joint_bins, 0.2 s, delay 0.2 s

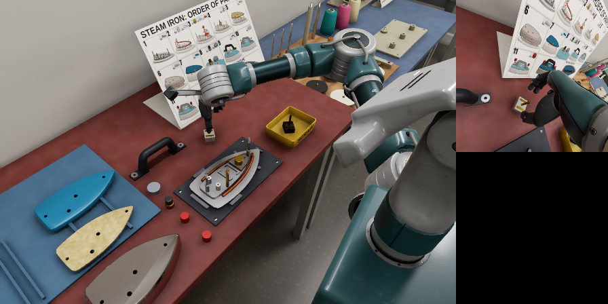R joints 107 55 -107 107 -119 91 -80, 567 -268 65, 0 0 -100, 67 -74 0, 51, tips 16 14 124, 24 79 126, 6 79 125, -9 40 66, -21 39 60. Torso joints 554. Base. Camera 113 308 707, 38 -57 -72, -83 -56 0

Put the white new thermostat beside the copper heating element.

127 128 127 128 127 127 129 135 128 128 128 128 128 128 128 128 128 128 128 128 128 128 128 128 128 128 128
